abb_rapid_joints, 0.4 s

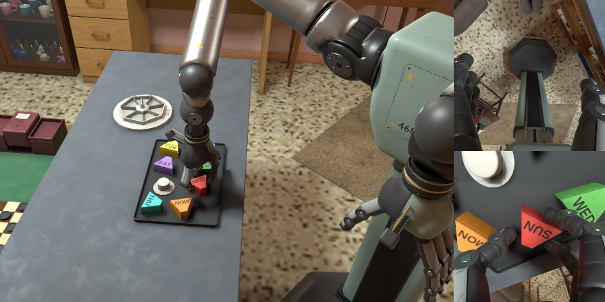R joints -23 115 -8 127 -50 0 -63, 346 -439 39, 0 0 -100, -97 -24 0, 112, tips 0 -26 145, 23 26 147, 0 103 128, -23 26 147. L joints 133 24 -100 117 -79 39 -86, 406 63 315, 0 0 -100, 0 -100 0, 126, tips 0 76 145, 23 -74 147, 0 -74 147, -23 -74 147. Torso joints 755. Base. Camera 852 140 836, -54 -51 -67, -71 70 4
T_ROB_R: MoveAbsJ [-23.3,115.2,-7.8,126.9,-50.1,0.2,-63.5], vmax, fine, tool0;
T_ROB_R: g_MoveTo 111.5;
T_ROB_R: Set_thumb [0.0,-26.2,144.6];
T_ROB_R: Set_index [23.0,26.1,146.6];
T_ROB_R: Set_middle [0.0,103.0,128.3];
T_ROB_R: Set_ring [-23.0,26.1,146.6];
T_ROB_L: MoveAbsJ [133.3,23.6,-99.5,117.2,-78.7,38.8,-85.8], vmax, fine, tool0;
T_ROB_L: g_MoveTo 126.1;
T_ROB_L: Set_thumb [0.0,75.7,144.9];
T_ROB_L: Set_index [23.0,-74.1,146.5];
T_ROB_L: Set_middle [0.0,-74.1,146.5];
T_ROB_L: Set_ring [-23.0,-74.1,146.5];
Set_torso [755.0];
Set_base [0.0,0.0,0.0];

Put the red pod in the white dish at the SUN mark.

T_ROB_R: MoveAbsJ [-23.0,115.1,-8.0,127.0,-50.1,0.2,-63.4], vmax, fine, tool0;
T_ROB_R: g_MoveTo 103.8;
T_ROB_R: Set_thumb [0.0,-18.2,144.6];
T_ROB_R: Set_index [23.0,18.1,146.6];
T_ROB_R: Set_middle [0.0,103.1,128.2];
T_ROB_R: Set_ring [-23.0,18.1,146.6];
